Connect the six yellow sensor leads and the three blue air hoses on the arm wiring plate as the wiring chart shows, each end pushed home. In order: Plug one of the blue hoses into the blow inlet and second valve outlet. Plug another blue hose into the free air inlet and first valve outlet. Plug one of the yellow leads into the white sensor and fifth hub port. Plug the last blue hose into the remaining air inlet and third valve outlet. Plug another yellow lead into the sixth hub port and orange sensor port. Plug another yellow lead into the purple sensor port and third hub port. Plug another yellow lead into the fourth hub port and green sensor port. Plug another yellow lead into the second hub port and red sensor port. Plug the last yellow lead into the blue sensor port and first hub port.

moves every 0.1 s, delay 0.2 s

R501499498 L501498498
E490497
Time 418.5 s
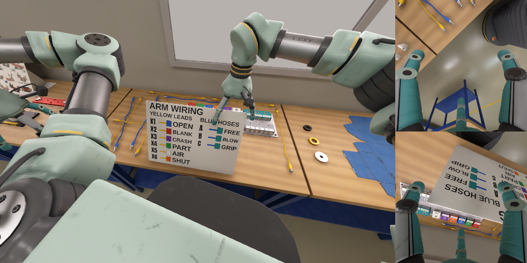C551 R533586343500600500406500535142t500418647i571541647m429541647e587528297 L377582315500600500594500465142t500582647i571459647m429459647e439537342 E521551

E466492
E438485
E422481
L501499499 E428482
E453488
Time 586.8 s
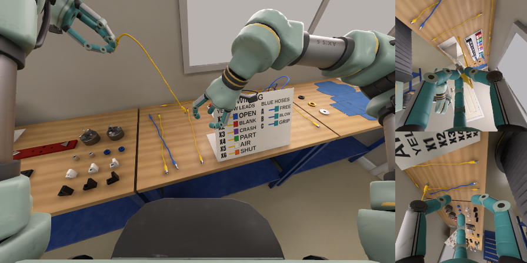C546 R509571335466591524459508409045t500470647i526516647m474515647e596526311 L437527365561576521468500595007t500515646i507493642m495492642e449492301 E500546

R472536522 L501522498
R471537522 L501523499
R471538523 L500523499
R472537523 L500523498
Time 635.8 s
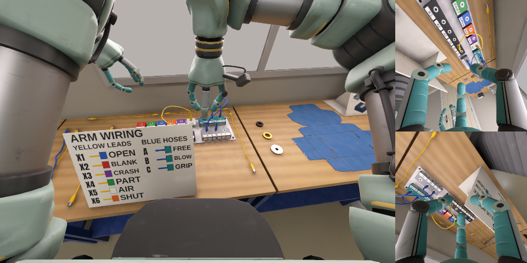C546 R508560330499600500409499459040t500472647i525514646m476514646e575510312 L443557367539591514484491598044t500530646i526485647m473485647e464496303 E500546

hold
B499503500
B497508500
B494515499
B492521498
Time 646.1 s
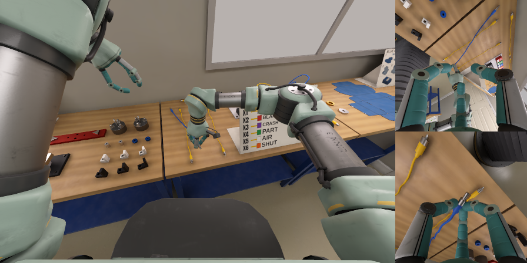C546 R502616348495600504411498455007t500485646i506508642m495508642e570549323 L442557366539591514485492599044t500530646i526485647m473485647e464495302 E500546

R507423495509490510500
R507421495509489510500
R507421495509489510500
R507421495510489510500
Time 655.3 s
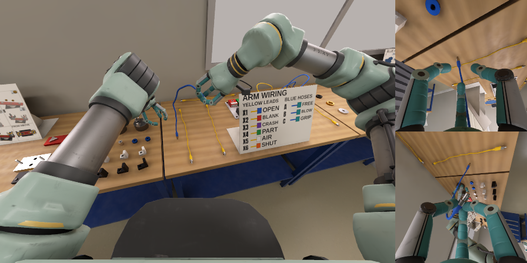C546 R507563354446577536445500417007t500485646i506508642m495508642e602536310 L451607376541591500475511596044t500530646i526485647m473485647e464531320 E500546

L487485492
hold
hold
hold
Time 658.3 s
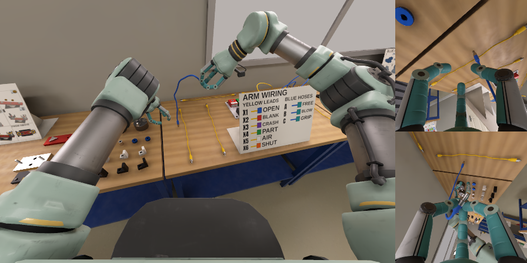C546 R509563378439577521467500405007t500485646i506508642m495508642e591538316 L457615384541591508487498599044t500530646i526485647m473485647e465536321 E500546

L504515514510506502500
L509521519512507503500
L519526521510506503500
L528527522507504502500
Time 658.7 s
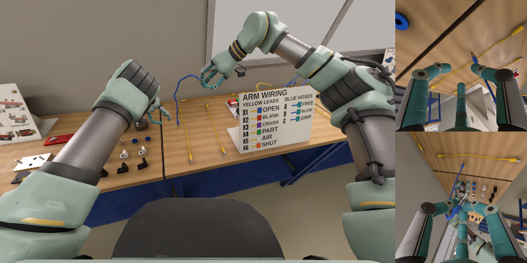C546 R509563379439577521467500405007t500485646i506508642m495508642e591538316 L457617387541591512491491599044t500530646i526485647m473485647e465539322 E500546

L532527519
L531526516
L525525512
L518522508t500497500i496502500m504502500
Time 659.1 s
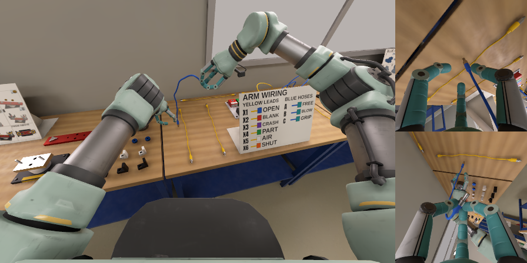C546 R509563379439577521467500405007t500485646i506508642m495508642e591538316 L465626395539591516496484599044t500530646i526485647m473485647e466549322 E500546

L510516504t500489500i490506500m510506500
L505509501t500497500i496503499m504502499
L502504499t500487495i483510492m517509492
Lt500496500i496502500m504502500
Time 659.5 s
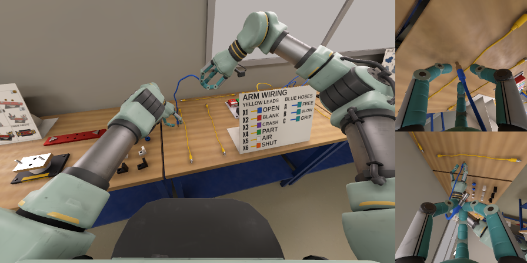C546 R509563379439577521467500405007t500485646i506508642m495508642e591538316 L471633398539591516496484599030t500523646i520488647m480489647e464556323 E500546

Lt500491497i489507495m511506496
Lt500483492i480512487m520512488
Lt500474484i469518475m531518475
Lt500481489i478512484m522513484
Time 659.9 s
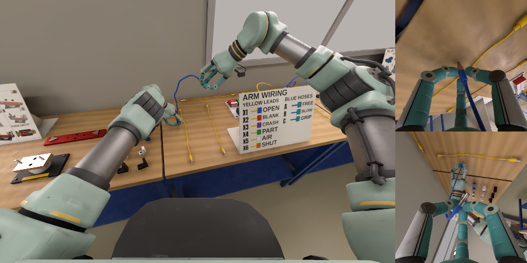C546 R509563379439577521467500405007t500485646i506508642m495508642e591538316 L471634398539591517496484599011t500516644i511494643m489493643e464557323 E500546

Lt500487494i485508491m513509492
Lt500485492i484510489m515510490
Lt500478487i476514481m523515482
Lm523515481
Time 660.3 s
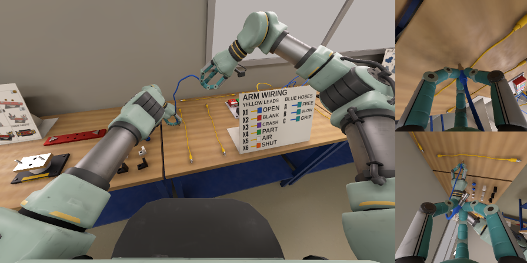C546 R509563379439577521467500405007t500485646i506508642m495508642e591538316 L471634398539591517496484599008t500515644i509495643m491494643e464557323 E500546

Lt500479487i477514481m522515482
Lt500478486i475515479m524516480
Lt500476484i474516476m526517477
Li473517476
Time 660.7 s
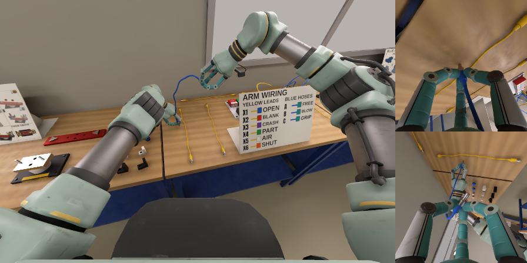C546 R509563379439577521467500405007t500485646i506508642m495508642e591538316 L471634398539591517496484599007t500514644i509495643m491494643e464557323 E500546

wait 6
Lm525518477
hold
hold
hold
hold
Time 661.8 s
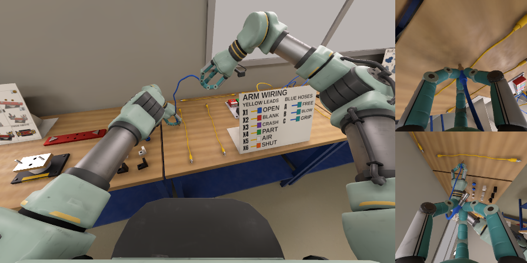C546 R509563379439577521467500405007t500485646i506508642m495508642e591538316 L471634398539591517496484599007t500514644i508495643m491494642e464557323 E500546

L499498496
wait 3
Lt500475484i474517476m524519478
hold
hold
R496505498 L495492495500500501500
R492514497500502500500 L489485492499500502500
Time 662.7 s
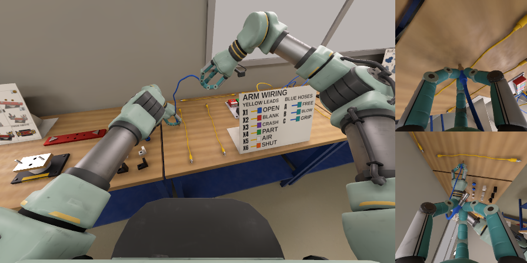C546 R509563379439577521467500405007t500485646i506508642m495508642e591538316 L471634398539591517496484599007t500514644i508495643m491494642e464556323 E500546

R485530496500504500500 L480472487498500505500
R478544496500507499500 L471461482497499507500
R473557496500509499500 L463450478496499509500
R469563495500510499500 L459444475495499510500
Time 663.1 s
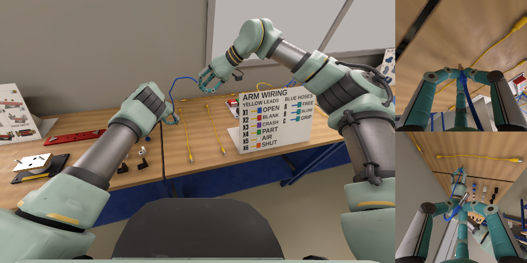C546 R506570378440577523464500407007t500485646i506508642m495508642e590543317 L466628395535592515496485599007t500514644i508495643m491494642e467550322 E500546

R469564495500510500500 L458443475495500510500
R470561495500510500500 L460447477495500510500e496464495
R476549495500508500500 L468456481496500508500
R482536496500506500500 L476467485497499506500
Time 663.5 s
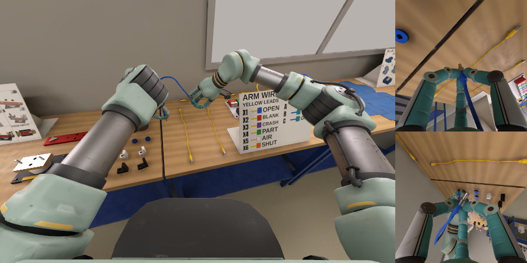C546 R497590378444577529455500411007t500485646i506508642m495508642e587553319 L454612388526596511497489599007t500514644i508495643m491494642e470536320 E500546

R489521497 L485480490
L492489494499500502500
hold
hold
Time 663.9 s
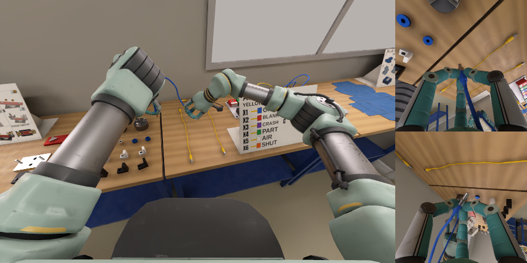C546 R492600377445577532450500413007t500485646i506508642m495508642e584559320 L448604385521597509497492600007t500514644i508495643m491494642e469530319 E500546

hold
hold
Lt500475483i475518476m524519478
hold
L501499499
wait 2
L500499499
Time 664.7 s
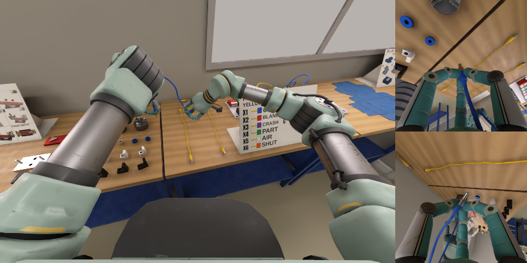C546 R492600377445577532450500413007t500485646i506508642m495508642e584559320 L447604385520598509497492600007t500514644i509495643m491494642e469530319 E500546

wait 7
Lt500474482m523519479
hold
hold
R497503499500501500500 L499495497500500501500
R493508500 L498491496500500502500
R486517502500503500500 L496483494499500503500
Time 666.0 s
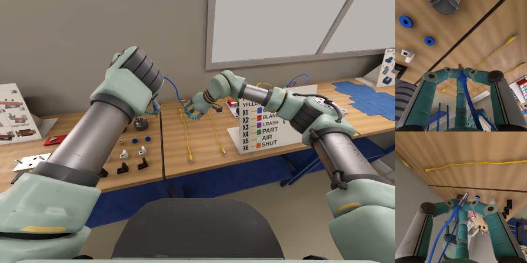C546 R492600377445577532450500414007t500485646i506508642m495508642e584559320 L447604385520598509497492600007t500514644i509495643m491495642e469530319 E500546

R479526504500504500500 L494477492498500504500
R472535506500506500500e470519505 L492469490498499505500
R468541508500507500500 L490465488497499507500
R464545508501507500500 L489460487497499508500
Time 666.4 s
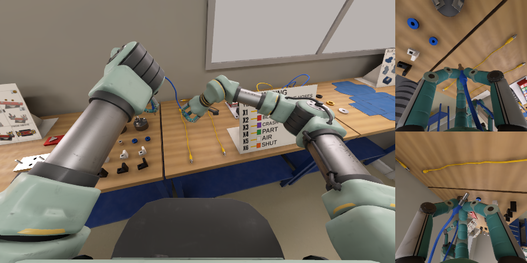C546 R487607379446577534447500415007t500485646i506508642m495508642e578563321 L446598383517598507497493600007t500514644i509495643m491495642e470527318 E500546

R463546508501507500500 L489459486496500508500
R463547508501507500500 L489459486496500507500
R464546508501508500500 L489460486497500507500
R467543507501507500500 L490462487497499507500
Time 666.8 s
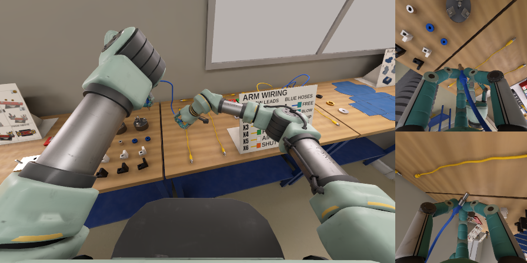C546 R476622382449577538441500420007t500485646i506508642m495508642e566571322 L442586380508600504497497600007t500514644i509495643m491495642e472521315 E500546

R471537506501506500500 L492467489497499506500
R479528504500505500500 L494474491498499505500
R485519502i483487486m517486486 L496482493
R492510501t500514492i491491492m509491492 L498489495499500502500
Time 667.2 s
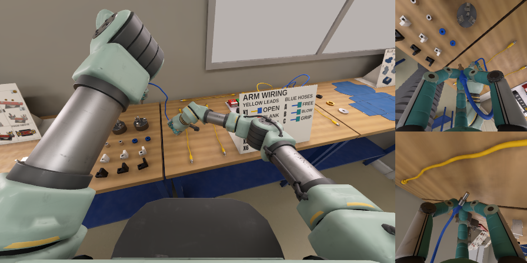C546 R466634385451577541435500424007t500485646i506508642m495508642e553579320 L439576377502600501496499600007t500514644i509495643m491495642e472516313 E500546

Rt500497499i507500501m493501501 Lt500473481i476518477
Rt500486501i519507504m481507504
Rt500484501i521508505m479508505
Rt500486501i518508504m481507504
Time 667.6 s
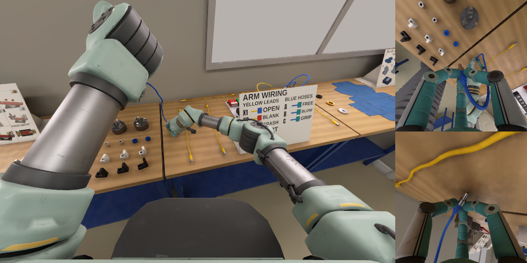C546 R464637385452577542434500425017t500480646i512509643m489509643e549581320 L438573376500600500496500600007t500514644i509495643m491495642e472515313 E500546

Rt500495500i507503501m492503501
Ri506502501
Rt500502500i506502501
hold
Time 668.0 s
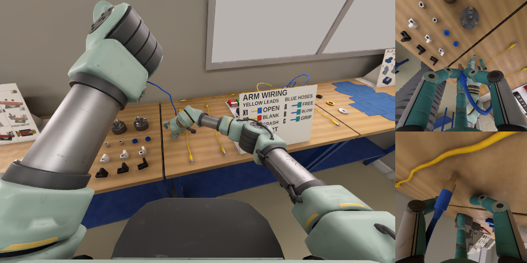C546 R464637386452577542434500425044t500468646i523514646m473516647e549581320 L438574376500600500496500600007t500514644i509495643m491495642e472515313 E500546

Ri507503502
Ri507503502 Li476519477m522519480
R502499497500500499500i508503502
R504496495499498496500
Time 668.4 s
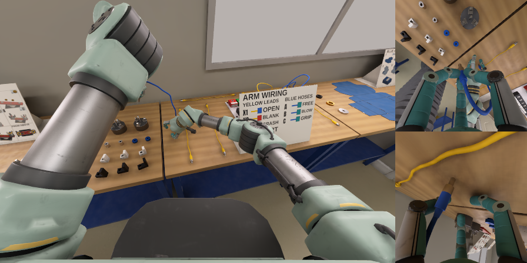C546 R464637386452577542434500425044t500470647i524514646m473516646e549581320 L438574376500600500496500600007t500514644i509495643m491495643e472515313 E500546

R507493493498496493500i509503502
R511489491497493489500
R514485489496491485500i507502502
R516483489495489484500i501500501
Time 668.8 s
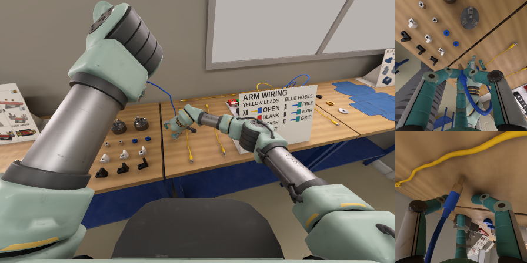C546 R466636384455580539437502423048t500470647i530517647m473516646e550578321 L439574376500600500496500600007t500514644i509495643m491495643e472515313 E500546

R515482489494489484500i496499499
R512486490495491487500i494498499
R509489492496494491500
hold
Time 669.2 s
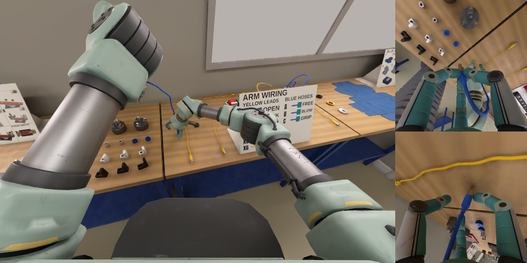C546 R471632381465589530446508416047t500470647i529516647m473516646e548569322 L438574376500600500496500600007t500514644i509495643m491495643e472515313 E500546

R504495497499498497500
hold
hold
R500498498500500500500
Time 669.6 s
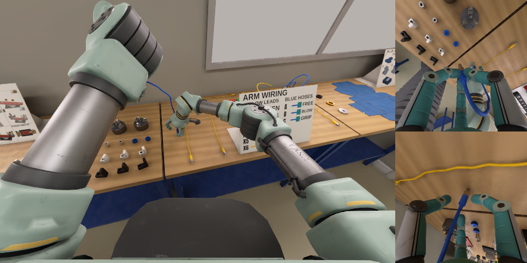C546 R472630380469591528450509414046t500470647i527515647m473516646e548567323 L439574376500600500496500600007t500514644i509495643m491495643e472515313 E500546

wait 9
R503501498499502500500
R505504498498503500500
R507507497497505501500
R507509497496506501500t500504500i495497500m503498500
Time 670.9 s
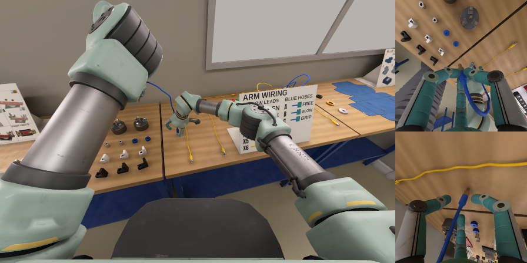C546 R472631380469591527449508414046t500470647i527515647m473516646e547567323 L439574376500600500496500600007t500514644i509495643m491495643e472515313 E500546

R506507497t500512500i489494500m510494500
R504504498498504500500m510494500
Rt500505500i494497499m504497500 L501498498
Rm502499500
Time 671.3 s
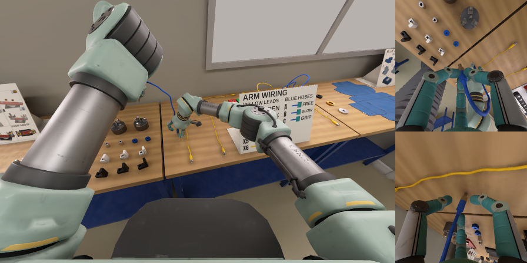C546 R474634379470592526444505417032t500477647i521512647m478513647e548568323 L439574376500600500496500600007t500514644i509495643m491495643e472515313 E500546

Rt500505498i493496497m506497497
Rt500502500i499499500m503499500
R501498498t500505498i494496497m506496497
Rt500499501i503501501m499500501 L501499499
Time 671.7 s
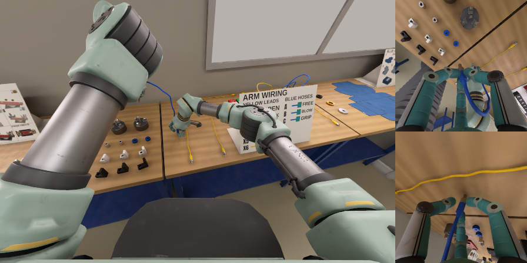C546 R474634380470592526443505418018t500483646i513508645m485509645e548568323 L439573376500600500496500600007t500514644i509495643m491495643e472515313 E500546

Lt500473480i477519478m521519481
hold
Rt500501500i500500501m501500501
Rt500505498i494497498m505497498
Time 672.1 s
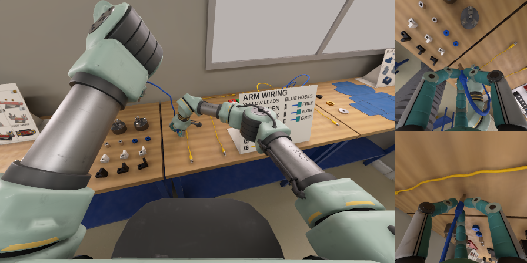C546 R474634379470592526443505418019t500482646i515508646m485509646e548568323 L439574376500600500496500600007t500514643i509495643m490495643e472515313 E500546

Rt500501500i498499500m501499500
Rt500506498i493496497m507496497
Rt500498501i499500501m498501501
Rt500508496i489494494m511494494
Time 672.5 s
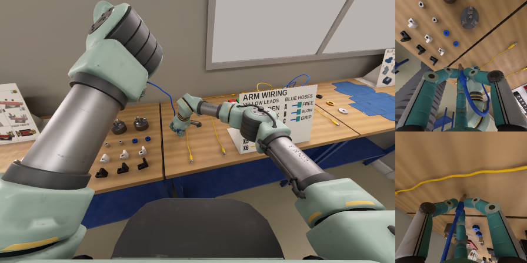C546 R474634379470592526443505418013t500485646i512507646m487507646e548568323 L439574376500600500496500600007t500514643i509495643m490495643e472515313 E500546

Rt500518490i477487484m523487484
Rt500524485i472484477m529484477
Rt500524484i471483475m529483476
Rt500526482i470482472m530482473
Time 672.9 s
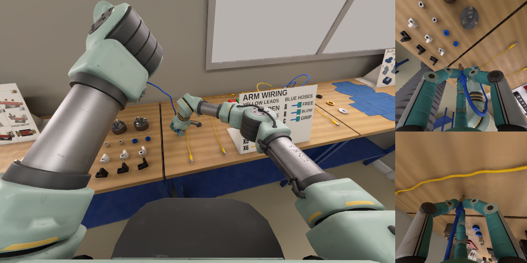C546 R474634379470592526443505418008t500487645i510506645m490506644e548568323 L439574376500600500496500600007t500514643i509495643m490495643e472515313 E500546

Rm531481472
Lt500474481
Ri470482472
hold
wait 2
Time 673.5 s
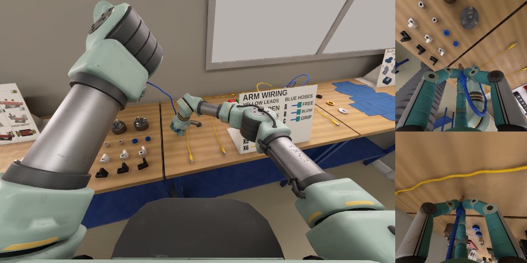C546 R474634379470592526443505418007t500488644i509506644m490506644e548568323 L439574376500600500496500600007t500514643i509495642m490495643e472515313 E500546

hold
hold
R501498498
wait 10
Ri470481471m530480472
hold
hold
hold
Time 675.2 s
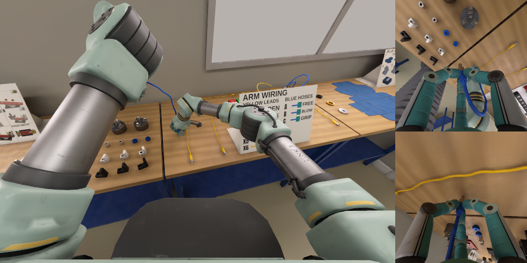C546 R474634379471592526443505418007t500488644i509505644m490506644e548568323 L439574376500600500496500600007t500514643i509495642m490495643e472515313 E500546

hold
hold
hold
hold
hold
Ri471481472
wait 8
Li478520478m522519480
hold
hold
hold
hold
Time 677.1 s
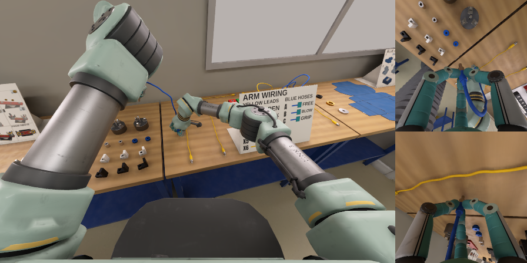C546 R474634379471592526443505418007t500488644i509505644m490506644e548568323 L439574376500600500496500600007t500514643i509495642m490495643e472515313 E500546

hold
hold
hold
hold
hold
hold
Rt500526482i471480472m529479472
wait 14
Li478519479
hold
hold
hold
hold
hold
hold
Rt500527481i472480473m529480473
hold
hold
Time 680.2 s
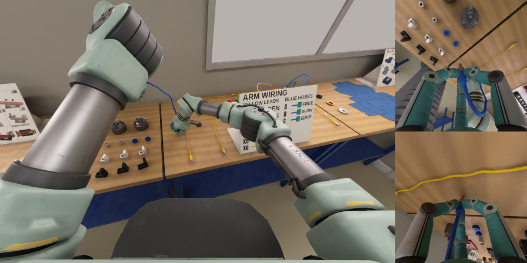C546 R474634379471592526443505418007t500487644i509505644m490505644e548568323 L439574376500600500496500600007t500514643i509496642m490495643e472515313 E500546

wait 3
R501497499
R502491499 L500498498
R503481499 L499497498
R504465499 L497496497
R505450498 L495495497
R507435499 L494494497
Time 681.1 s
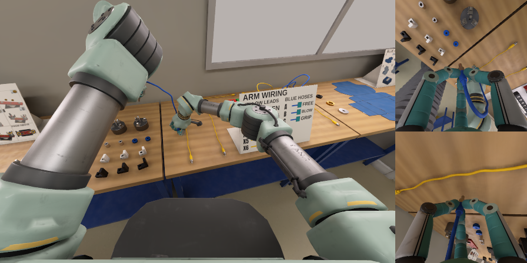C546 R475630380471592526443505418007t500487644i509505644m490505644e549566323 L438573376500600500496500600007t500514643i509496642m490495643e472515313 E500546

R508427499 L493493497
R509422499 L492493497
R508421498 L492493497
R508420499 L492493497m521520480
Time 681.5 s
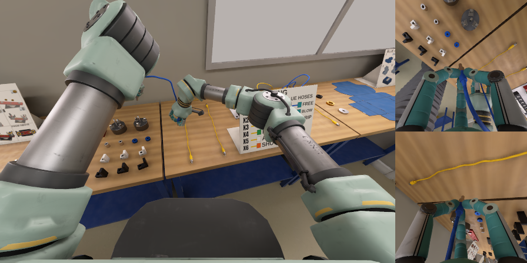C546 R477609380470592526443505418007t500487644i509505644m490505644e553553324 L436572376500600500496500600007t500514643i509496642m490495643e470514313 E500546

R508420499 L493493498
R508424499 L493493498
R508429499500499501500 L493494498
R506443498 L494495497
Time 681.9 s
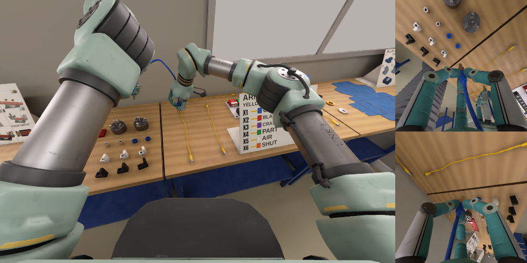C546 R479585380471592526443505418007t500487644i509505644m490505644e554537323 L434570375500600500496500600007t500514643i509496642m490495643e468513313 E500546

R505457498 L496496497
R503475498
R502486499
hold
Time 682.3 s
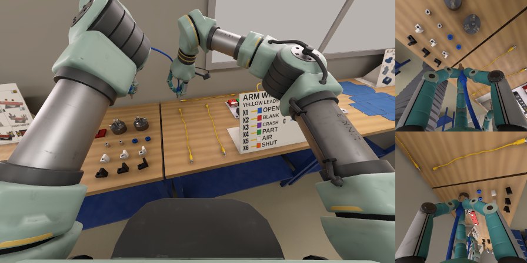C546 R481570380470592526444504418007t500487644i509505644m490505644e553528321 L432569375500600500496500600007t500514643i509496642m490495643e467513313 E500546

hold
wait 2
R502500498500500499500 L500499502502499499500
R503501498499499498500 L500500507504496499500
R505502499499498497500 L499502515507492498500
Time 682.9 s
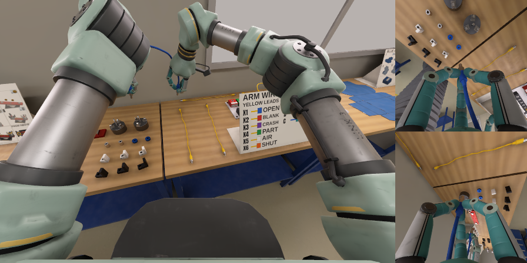C546 R481569380470592526444504418007t500487644i509505644m490505644e553528321 L432569375500600500496500600007t500514643i509496642m490495643e467513313 E500546

R506504500498496496500 L499504522509488496500
R508506501498494495500 L498506530512484494500
R509507501498493494500 L497507535514482493500
R510507501498493493500 L497508538515480492500
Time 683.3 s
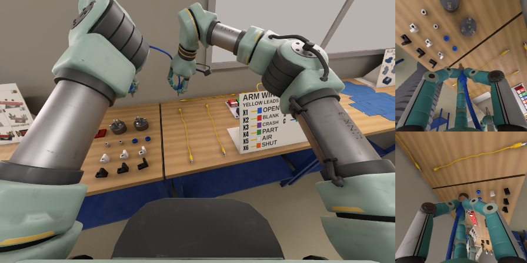C546 R482570381472593523446505416007t500487644i509505644m490505644e551528321 L432570381502600507488493599007t500514643i509496642m490495643e465515315 E500546

R511507501497493493500 L497507538515480491500
R511506500497493493500 L498507536514481490500
R509506499497494494500 L498506533513483491500
R507504499498495495500 L499504526511487492500
